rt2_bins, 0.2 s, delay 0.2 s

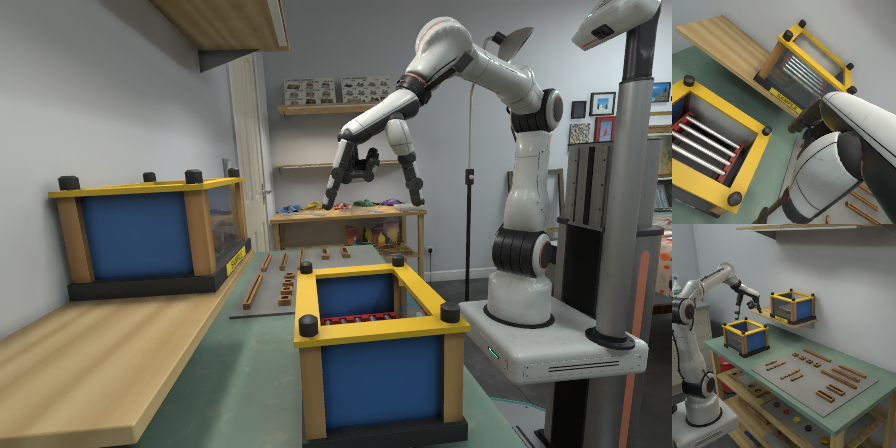R 491 223 276, 1 1 -100, 100 0 1, 99, tips 21 -15 175, 21 148 176, 9 62 106, -14 57 94, -30 56 85. Base. Camera 599 813 342, -7 -98 -18, -100 8 -5

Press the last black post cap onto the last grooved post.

0 133 99 129 128 128 128 70 128 128 128 128 128 128 128 128 128 128 128 128 128 128 128 128 128 128
